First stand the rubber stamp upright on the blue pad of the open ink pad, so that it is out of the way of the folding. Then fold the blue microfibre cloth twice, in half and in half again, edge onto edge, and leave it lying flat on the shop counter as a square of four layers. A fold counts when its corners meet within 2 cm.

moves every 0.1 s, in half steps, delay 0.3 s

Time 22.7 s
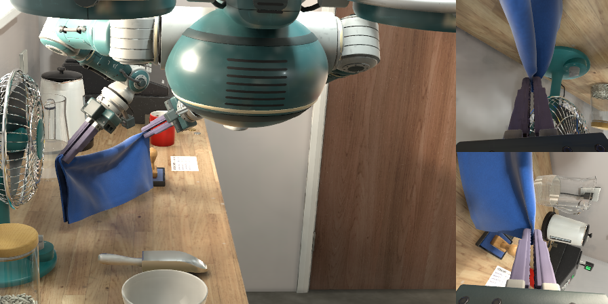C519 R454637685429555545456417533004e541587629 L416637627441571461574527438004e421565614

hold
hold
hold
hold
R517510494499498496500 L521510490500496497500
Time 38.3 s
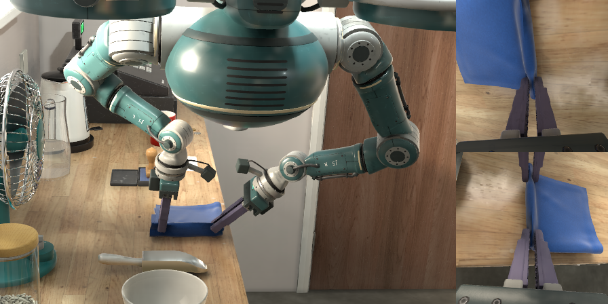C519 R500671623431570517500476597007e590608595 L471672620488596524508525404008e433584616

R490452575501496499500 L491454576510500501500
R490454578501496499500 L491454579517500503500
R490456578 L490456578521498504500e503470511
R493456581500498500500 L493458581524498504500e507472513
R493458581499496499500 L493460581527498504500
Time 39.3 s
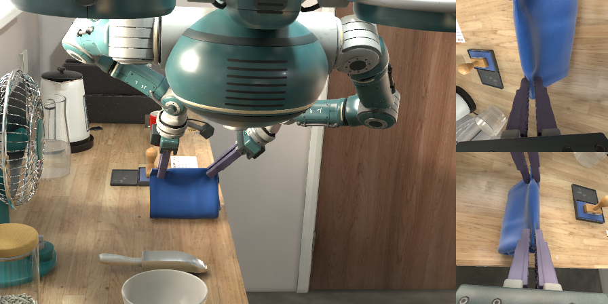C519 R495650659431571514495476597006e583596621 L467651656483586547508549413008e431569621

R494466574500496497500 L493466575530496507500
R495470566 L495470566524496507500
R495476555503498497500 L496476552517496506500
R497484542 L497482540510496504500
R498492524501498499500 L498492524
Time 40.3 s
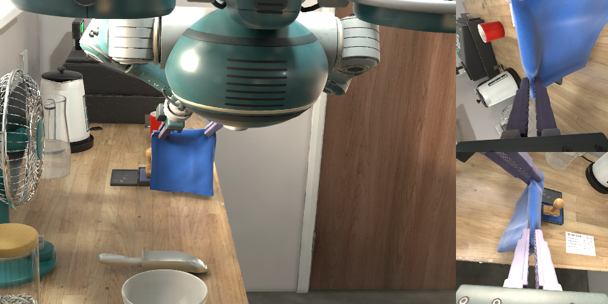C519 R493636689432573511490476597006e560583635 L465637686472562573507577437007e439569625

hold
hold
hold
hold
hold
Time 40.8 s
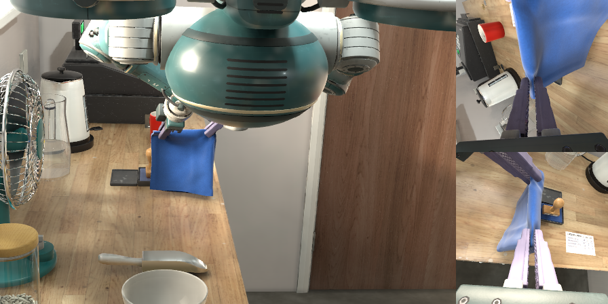C519 R493636689432573511490476597006e560583635 L465637686472562573507577437007e439569625

hold
hold
hold
hold
hold
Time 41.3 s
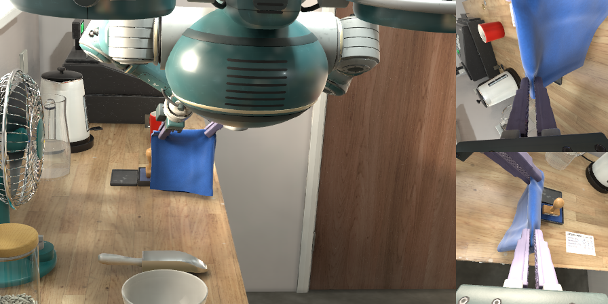C519 R493637689432573511490476597006e560583635 L465637686472562573507577437007e439569625

hold
hold
hold
hold
hold
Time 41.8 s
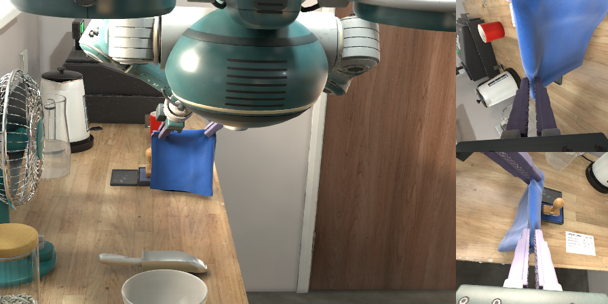C519 R493636689432573511490476597006e560583635 L465637686472562573507577437007e439569625

hold
hold
hold
hold
hold
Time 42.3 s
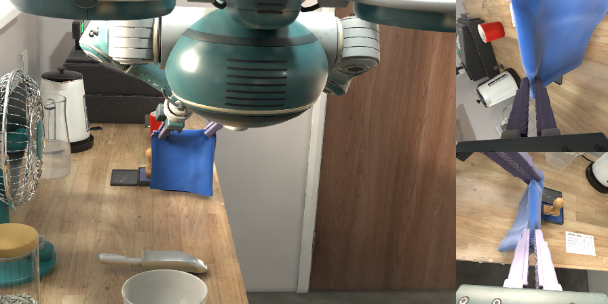C519 R493636689432573511490476597006e560583635 L465637686472562573507577437007e439569625

hold
hold
hold
hold
hold
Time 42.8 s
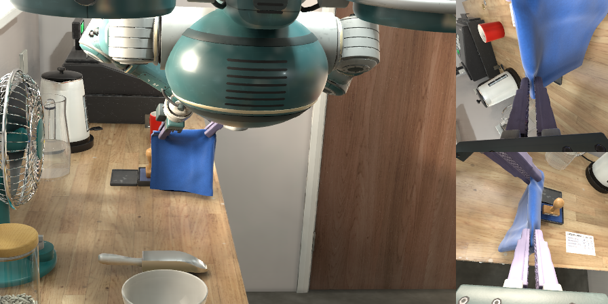C519 R493636689432573511490476597006e560583635 L465637686472562573507577437007e439569625

hold
hold
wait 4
R502512479 L502510479501498501500
R504524459 L503522458501496504500e508514500
R507532442499498501500 L507534442500494506500e518522502
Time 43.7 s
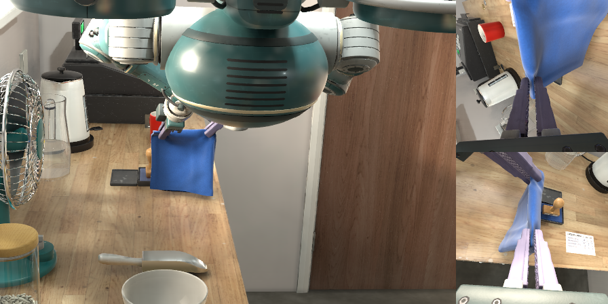C519 R493636689432573511490476597006e560583635 L465637686472562573507577437007e439569625

R506534438 L507534442500492506500
R506532435500498503500 L507532436500494506500
R507530434 L505528434500494506500
R509528435 L506528435
R509532435 L506532438499496501500
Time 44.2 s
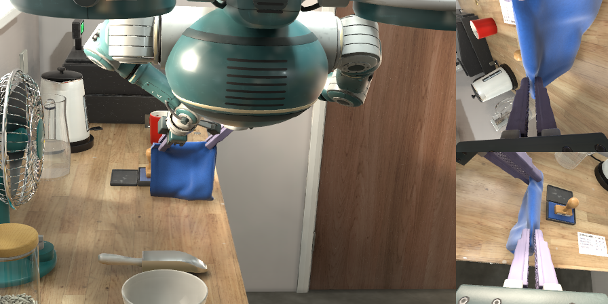C519 R494642679432573511490476597006e570589631 L466643676467561572507578437007e442574625

R506538441 L505538442496498501500
R506546446 L506544446492500500500e514526492
R506552449497498500500 L504550451484500499500
R506554452 L504552453479498498500
R506556455 L502554453473498498500
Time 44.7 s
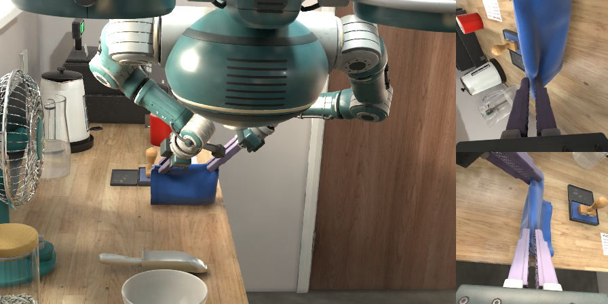C519 R496651662431572511490475596006e580595623 L468652659463561570507577436007e445583622

R507554453497500500500 L504554453472500497500
R506546455 L503546455475500497500
R506538458 L503538458480500497500
R504526465 L502524465487500499500
R504516470 L502514470492500500500
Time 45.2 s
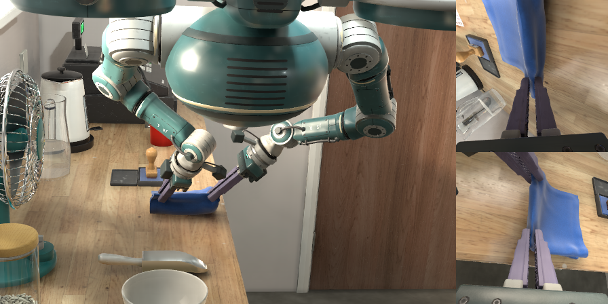C519 R497665649431572510490477597006e582601616 L469665646464574557508563423007e446588620

R503506483 L501506484494500500500
L500502494
hold
hold
R497484511 L496486510
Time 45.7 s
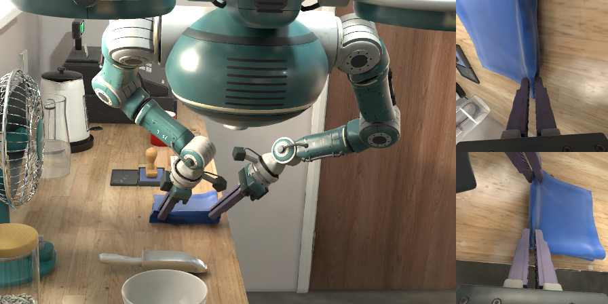C519 R498671641431572509490477597006e583604611 L470671638465580549509554416007e446591618

R490468524 L491470525
R484452541501498499500 L487456544503498500500
R481444555 L486450554504498499500
R484444564501498499500 L487448561507500499500
R486446568503498500500 L487450566510500499500
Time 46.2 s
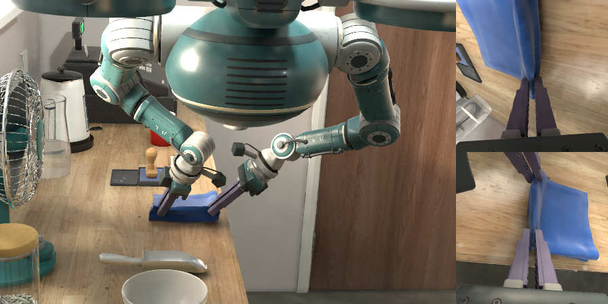C519 R497667644431572509490477597006e582602615 L468667641465580548509554416007e444586620

R487448569506498500500 L488454568513500499500
R488450573506498500500 L490456572517500500500
R490452575506498500500 L491456573518502499500
R491452576507498499500 L493458575518502499500
R491456576507498499500 L493458575520504497500
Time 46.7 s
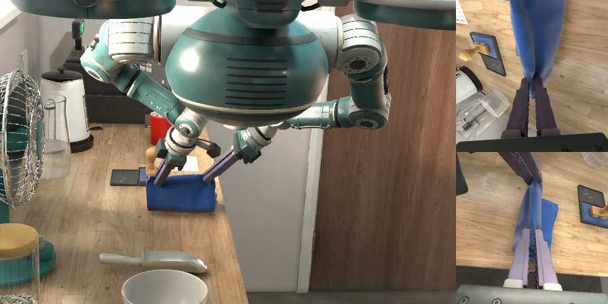C519 R493654660431572511489475596006e578597622 L465655656466577554510560421007e440578623

R493458575507498499500 L494460574520504497500e493476504
R493462564507498499500 L493464564516504496500e496478504
R494466557 L494470557513506496500
R496474547503500497500 L494478545510506496500
R496484535503500497500 L496484533507504496500
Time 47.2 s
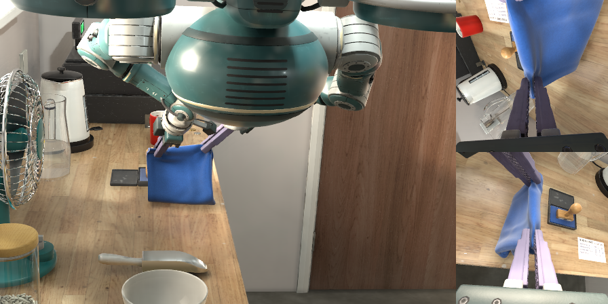C519 R491642679431572513487470595006e568589631 L463644675468568567509572431007e438572624

R497492520 L497490517
L500496506501502499500
hold
hold
hold
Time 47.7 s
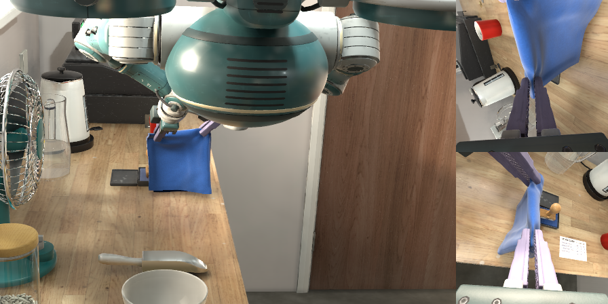C519 R489636690432572514486468594006e558583635 L462639686473563572510577436007e436569624

hold
hold
hold
hold
hold
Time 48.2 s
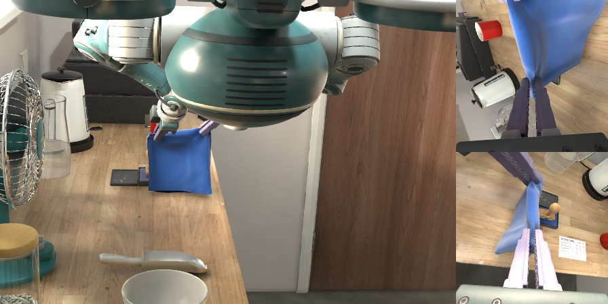C519 R489636690432572515486468594006e558583635 L462639686474564573509577436007e436569624

hold
hold
hold
hold
hold
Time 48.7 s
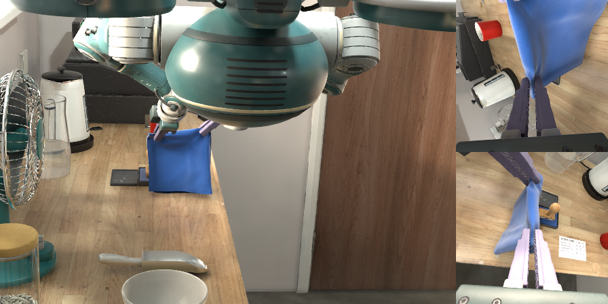C519 R489636690432572515486468594006e558583635 L462639686474564573509577436007e436569624

hold
hold
hold
hold
hold
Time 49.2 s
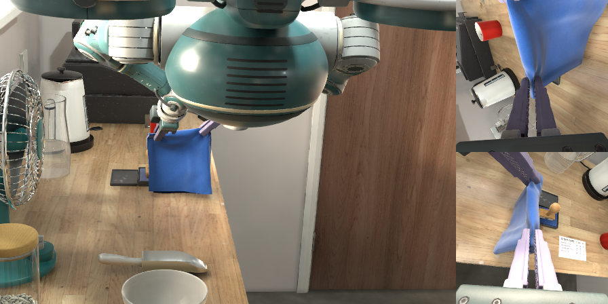C519 R489636690432572515486468594006e558583635 L462639686474564573509577436007e436569624

hold
hold
hold
hold
hold
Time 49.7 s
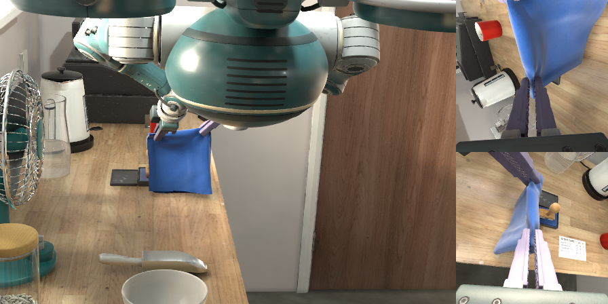C519 R489636690432572515486468594006e558583635 L462639686474564573509577436007e436569624

hold
hold
hold
hold
hold
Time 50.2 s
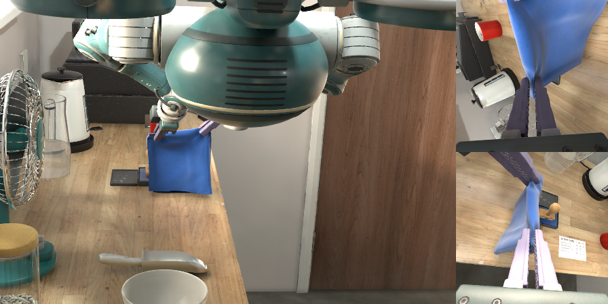C519 R489636690432572515486468594006e558583635 L462639686474564573509577436007e436569624

hold
R503512483 L502512482500498503500
R506526463501498501500 L506526463501494504500
R510534448500498503500 L509534449500494506500
R509534443 L510530445500494506500
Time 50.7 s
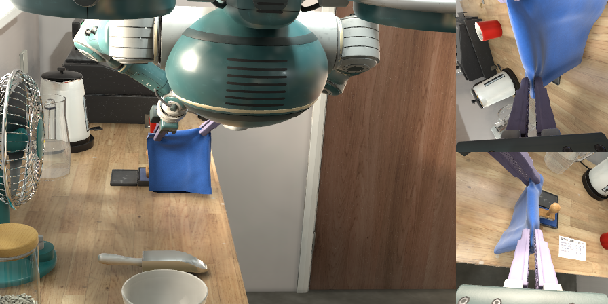C519 R489636690432572515486468594006e558583635 L462639686474564573509577436007e436569624

R509532441500498503500 L507528442500492506500
R509530441 L507526442500492506500
R509528441500498503500 L509526441499494504500
R509526443 L509522443499494504500
R507524448 L507520448
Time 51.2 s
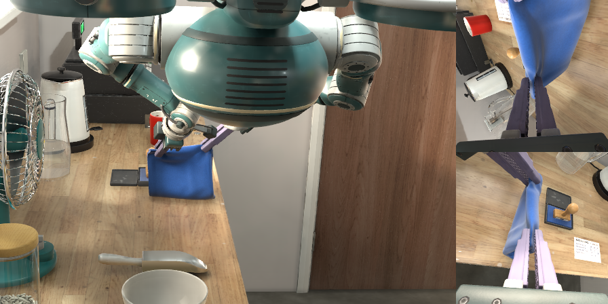C519 R491644678431571514486468594006e570590630 L464646674467562571509577437007e439576623

R506518458 L506516458500496503500
R503510475 L503508477500498503500
L501504493
hold
L500500500
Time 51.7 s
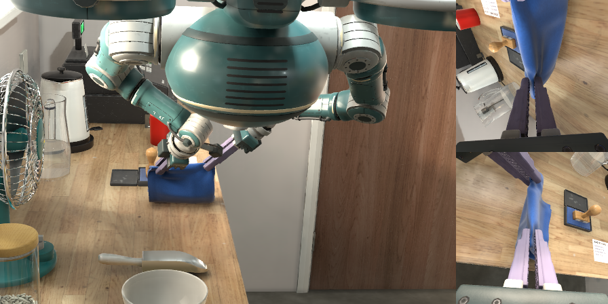C519 R493651663430570514486467594006e579595623 L466652659462562569510577436007e443583622

hold
hold
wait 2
R496490510494500500500 L494488514493502499500
R491478523489502500500 L490476527484504496500e474454511
R487462527486502500500 L486462531479506496500e466438511
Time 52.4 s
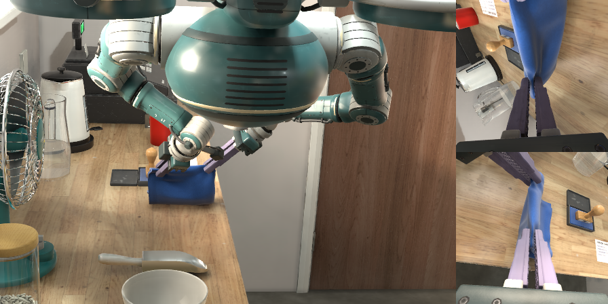C519 R494651663430570514486468594006e579595623 L466652658461562568509577436007e444584622

R489456523482502498500 L487456527476508493500
R490452516479504498500 L489452520476508493500
R491452508480504497500 L491452514477506494500
R494460503483502497500 L496458507482506496500
R496470501487502499500 L497468503487504496500
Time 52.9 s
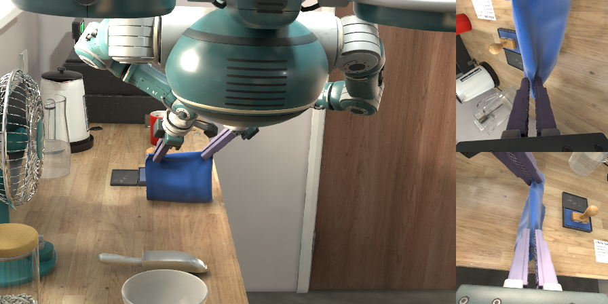C519 R491643668431572506488479597006e575592628 L463644665468574559509565424007e437572623

R499482501492502500500 L497482500492502497500
R500492500
hold
hold
hold
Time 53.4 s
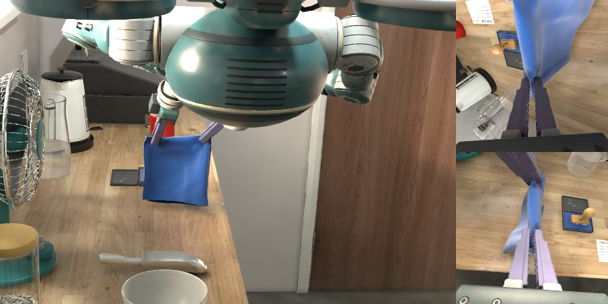C519 R490634669431573500490491599006e572587632 L462635666473582551508555417007e430562622

hold
hold
hold
hold
hold
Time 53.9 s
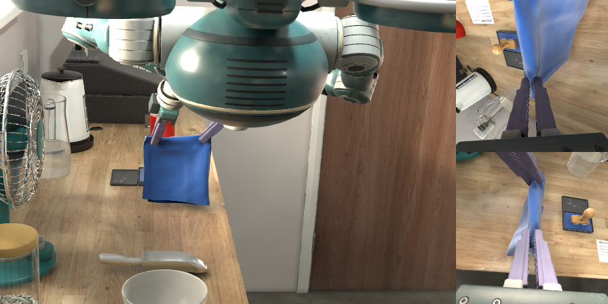C519 R490635669431573500490491599006e572587632 L462636666472582551508555417007e431562622

hold
hold
hold
hold
hold
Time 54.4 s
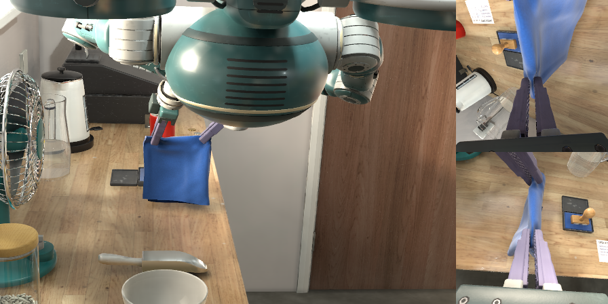C519 R490635669431573500490491599006e572587632 L462636666472582551508555417007e431562622

hold
hold
hold
hold
hold
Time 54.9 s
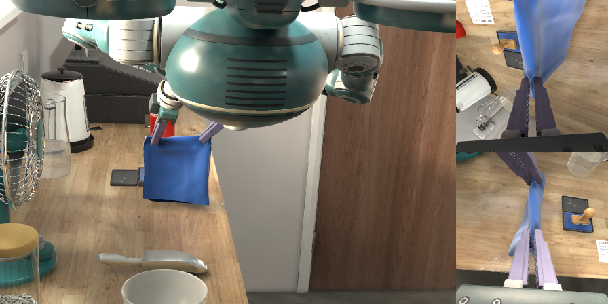C519 R490635669431573500490491599006e572587632 L462636666472582551508555417007e431562622

hold
hold
hold
hold
hold
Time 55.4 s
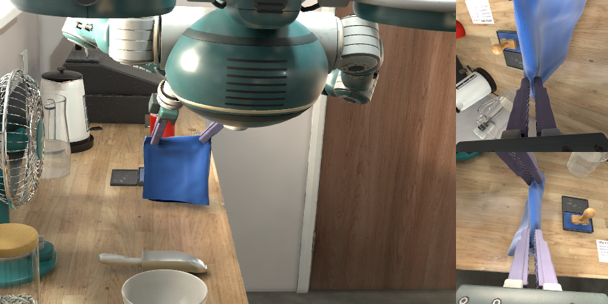C519 R490635669431573500490491599006e572587632 L462636666472582551508555417007e431562622

hold
hold
hold
hold
hold
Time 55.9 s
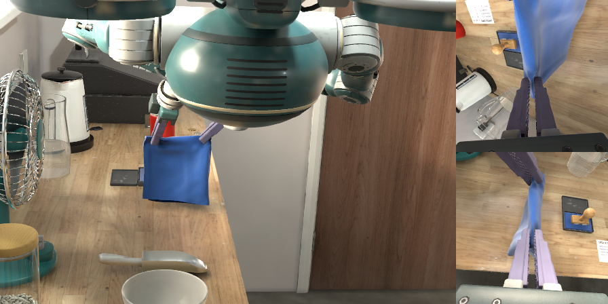C519 R490635669431573500490491599006e572587632 L462636666472582551508555417007e431562622

hold
hold
hold
hold
hold
hold
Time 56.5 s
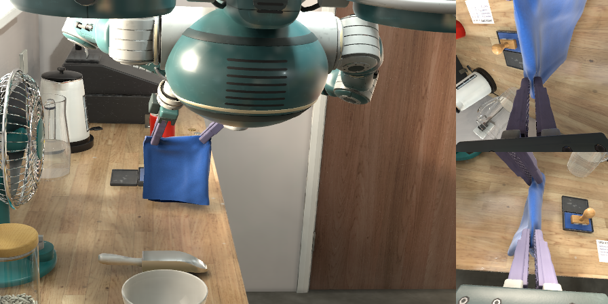C519 R490635669431573500490491599006e572587632 L462636666472582551508555417007e431562622

hold
hold
hold
hold
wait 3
R502502482497500500500 L502500482497500500500
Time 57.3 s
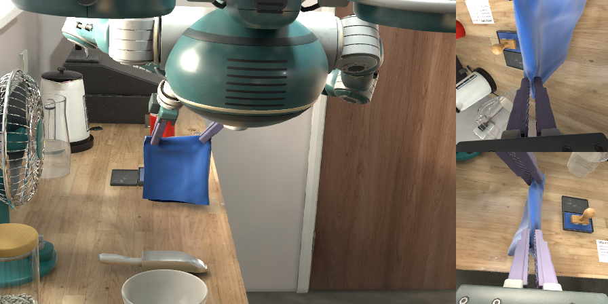C519 R490635669431573500490491599006e572587632 L462636666472582551508555417007e431562622

R504504465494500500500 L503502463494500500500
R506510458490500501500 L504506456493500499500
R503516463490500504500 L503510463492500500500
R499528484491500506500 L503516486494498503500
R497534508494500506500 L501520510497496506500
R497538523494500506500 L500518523499496507500
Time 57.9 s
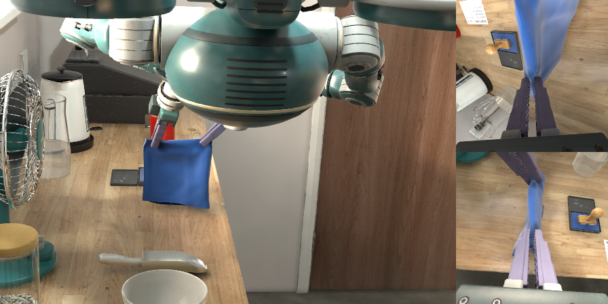C519 R491636663431573497490494599006e575588630 L463636660473583548508552415007e430563621

R497538523496500507500 L500516523500496506500
R496534518497500506500 L500512520499498504500
R497528514497500503500 L499510516
R499516510499500501500
R500506503 L500502503501500501500
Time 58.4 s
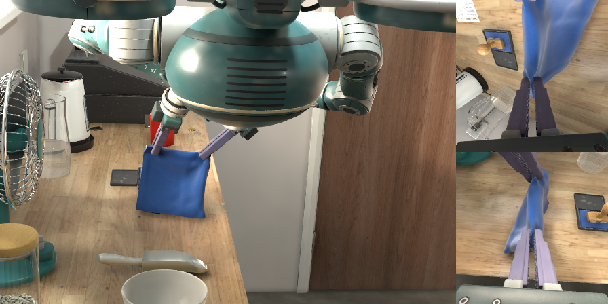C519 R490644664427568493490499599006e571592628 L463640661468583545509550414007e434565623

hold
hold
hold
hold
hold
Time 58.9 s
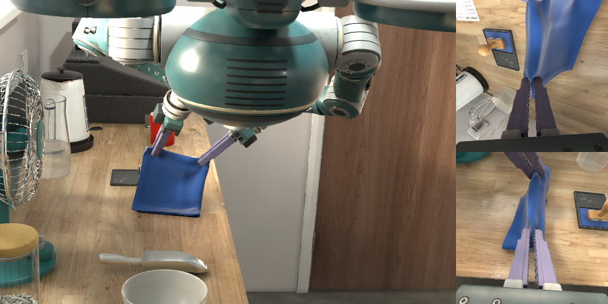C519 R490648666426567493490500599006e567593628 L463642663466583545508550414007e436566624

hold
hold
hold
hold
hold
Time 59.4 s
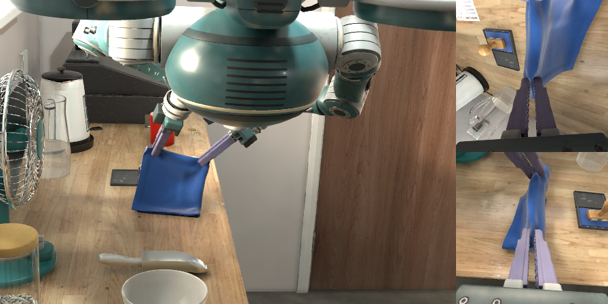C519 R490648666426567493490500599006e567593628 L463642663466583545508550414007e436566624

hold
hold
hold
R501512496499500499500 L500516494497500497500
R504526490 L503534489496502496500
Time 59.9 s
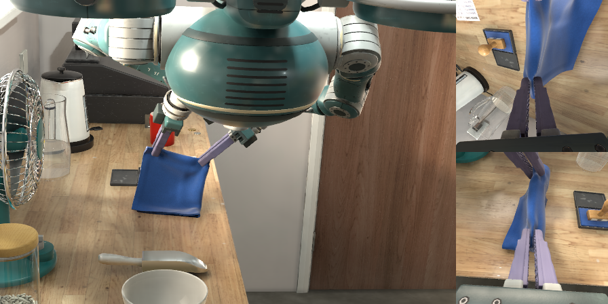C519 R490648666426567493490500599006e567593628 L463642663466583545508550414007e436566624

R506532486500500497500 L503544486496502496500
R506532486501500496500 L504546484497502494500
R506530489 L503542489499502496500
R504526490499500496500 L503536489497502497500
R501516493 L501522493
